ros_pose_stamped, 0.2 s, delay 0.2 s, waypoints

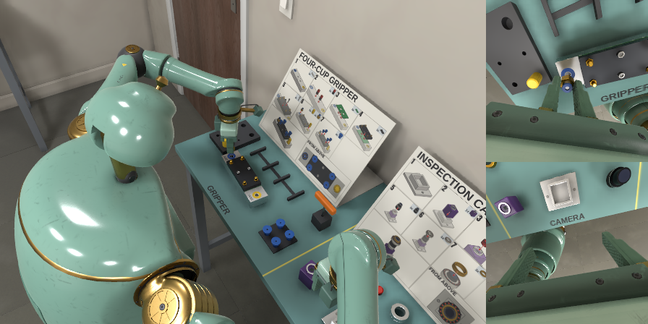R 375 -333 996, -1 0 -100, 0 -100 0, 110. L 473 282 873, 0 0 -100, -55 -84 0, 22. Base. Camera 30 -563 1828, 34 59 -73, 87 -50 0
right_pose: {position: {x: 0.3753, y: -0.3331, z: 0.9960}, orientation: {x: -1.000, y: 0.000, z: 0.007, w: 0.001}}
right_gripper: {position: 0.1100}
left_pose: {position: {x: 0.4727, y: 0.2823, z: 0.8734}, orientation: {x: -0.958, y: 0.286, z: -0.001, w: 0.002}}
left_gripper: {position: 0.0216}
base: {forward: 0.0000, left: 0.0000, turn_left: 0.000}

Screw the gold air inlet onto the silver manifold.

right_pose: {position: {x: 0.3756, y: -0.3326, z: 0.9958}, orientation: {x: -1.000, y: 0.000, z: 0.000, w: 0.000}}
left_pose: {position: {x: 0.4724, y: 0.2818, z: 0.8697}, orientation: {x: -0.959, y: 0.284, z: -0.003, w: 0.002}}
left_gripper: {position: 0.0000}
base: {forward: -0.0004, left: -0.0003, turn_left: 0.000}
